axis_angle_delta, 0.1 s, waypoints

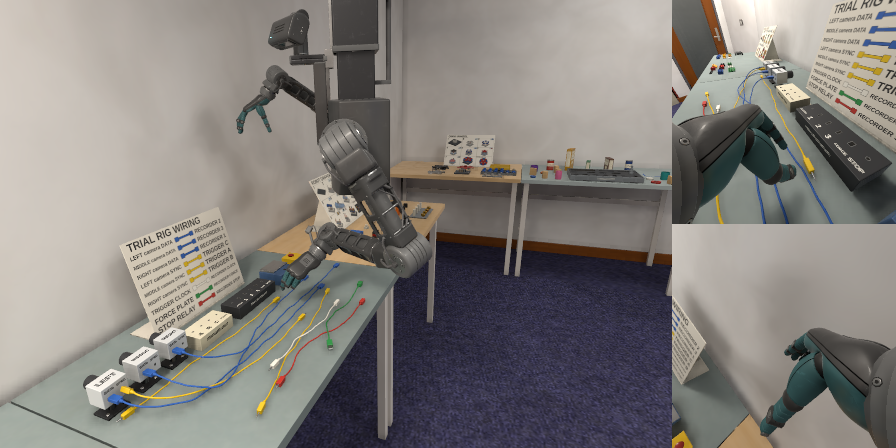R 399 -353 552, 0 0 -100, 100 0 0, 96, tips 15 -12 123, 21 106 124, 4 106 125, -13 107 122. L 246 56 71, 48 -22 -85, -47 -88 -3, 16, tips 15 -25 124, 15 -68 125, 6 -44 74, -10 -40 66. Base. Camera 24 1303 681, 4 -95 -30, -100 -3 -4

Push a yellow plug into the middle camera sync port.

right position: 0.0 0.1 0.0; rotation: 0.95 0.32 -0.01 0.1
left position: 1.3 -0.5 -2.3; rotation: -0.10 0.52 0.85 1.0; gripper: 1.6; thumb: 0.0 0.0 0.0; index: 0.0 0.0 0.0; middle: 0.0 0.0 0.0; ring: 0.0 0.0 0.0
base: 0.0 0.0 0.0
